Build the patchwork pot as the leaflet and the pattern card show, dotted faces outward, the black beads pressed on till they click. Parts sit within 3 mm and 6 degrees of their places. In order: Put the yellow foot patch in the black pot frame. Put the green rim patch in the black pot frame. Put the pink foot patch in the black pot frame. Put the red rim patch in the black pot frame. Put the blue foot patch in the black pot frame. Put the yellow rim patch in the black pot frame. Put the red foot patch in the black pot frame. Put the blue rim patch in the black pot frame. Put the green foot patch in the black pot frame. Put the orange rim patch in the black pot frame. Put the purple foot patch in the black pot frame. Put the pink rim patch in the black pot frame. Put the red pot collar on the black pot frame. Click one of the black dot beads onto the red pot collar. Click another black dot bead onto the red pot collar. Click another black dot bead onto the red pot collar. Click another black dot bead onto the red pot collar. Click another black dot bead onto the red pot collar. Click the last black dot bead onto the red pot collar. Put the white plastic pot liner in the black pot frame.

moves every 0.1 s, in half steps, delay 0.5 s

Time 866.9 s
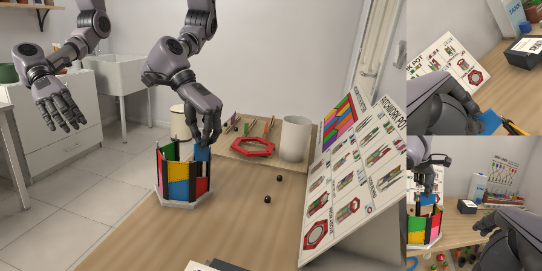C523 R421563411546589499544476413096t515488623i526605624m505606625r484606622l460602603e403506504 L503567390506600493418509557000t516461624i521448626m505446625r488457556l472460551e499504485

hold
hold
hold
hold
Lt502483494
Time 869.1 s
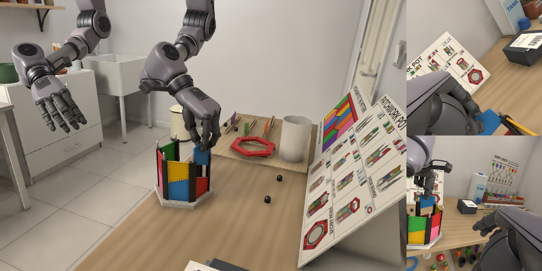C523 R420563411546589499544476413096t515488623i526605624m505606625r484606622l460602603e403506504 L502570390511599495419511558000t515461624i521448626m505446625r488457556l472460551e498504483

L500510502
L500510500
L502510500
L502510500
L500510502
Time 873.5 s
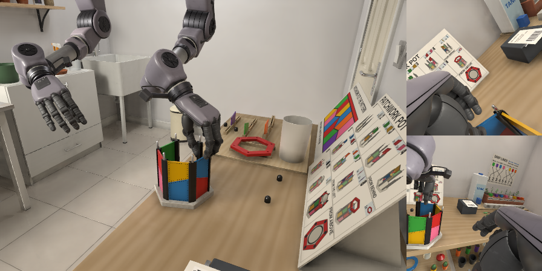C523 R421563411547589499544476413096t515488623i526605624m505606625r484606622l460602603e403506504 L502573390511599496419511558018t515470624i522437625m505437625r489460566l473462559e497504483

L521476516503490506500
L534488523502488504500
L541496529502488504500
L541498529501488506500
L541500529503488506500
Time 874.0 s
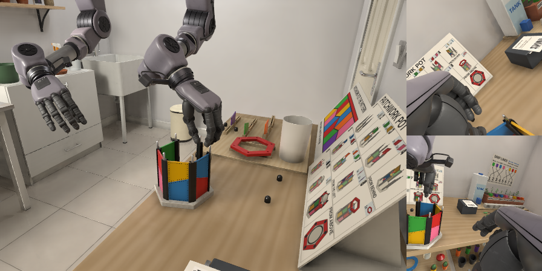C523 R420563411547589499544476413096t515488623i526605624m505606625r484606622l460602603e403506504 L503565391510599496418510556018t515470624i522437625m505437625r489460566l473462559e497504485

L540500527503490506500
L538500525500490504500
L534502525500490504500
L526502520502492504500
L519500512502494502500
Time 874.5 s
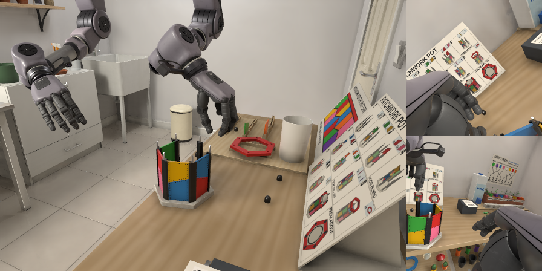C523 R420563411547589499544476413096t515488623i526605624m505606625r484606622l460602603e403506504 L511561397505600498412505548018t515470624i522437625m505437625r489460566l473462559e506502489

L511500507
hold
hold
hold
hold
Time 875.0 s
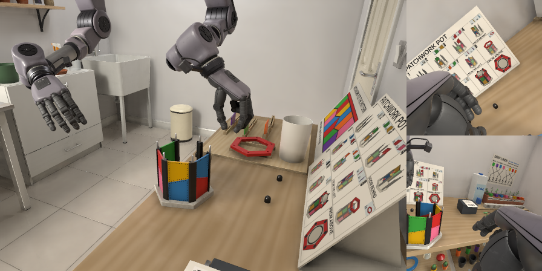C523 R421563411547589499544476413096t515488623i526605624m505606625r484606622l460602603e403506504 L521562404500600500408500539018t515470624i522437625m505437625r489460566l473462559e518499493

B495499500
B487498500
B476497500
B466496500
B457495500
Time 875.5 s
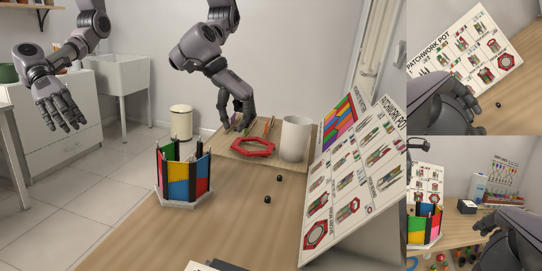C523 R420563411546589499544476413096t515488623i526605624m505606625r484606622l460602603e403506504 L522562405500600500408500538018t515470624i522437625m505437625r489460566l473462559e518499493

B450493501
B444492501
B439492500
B436492500
B434491500
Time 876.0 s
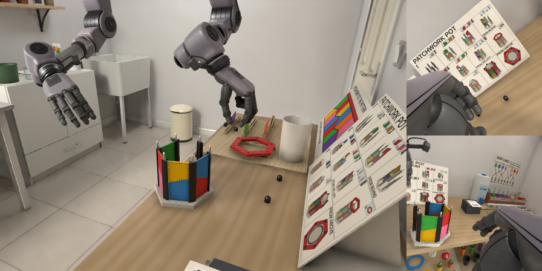C523 R424563424546589499544476414096t515488623i526605624m505606625r484606622l460602603e407506518 L526562418500600500408500538018t515470624i522437625m505437625r489460566l473462559e522499507

B432491501
B434491501
B438492500
B443493500
B449493500
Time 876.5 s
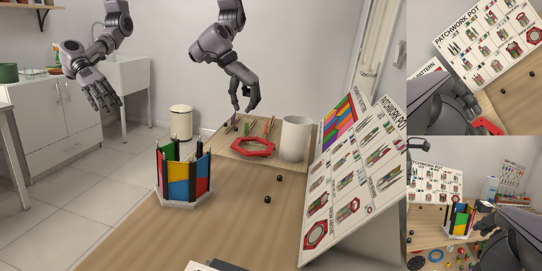C523 R433563457546589499544476414096t515488623i526605624m505606625r484606622l460602603e415506551 L534562451500600500408500538018t515470624i522437625m505437625r489460566l473462559e530499539

B456494500
B463495500
B474497500
B484498500
hold
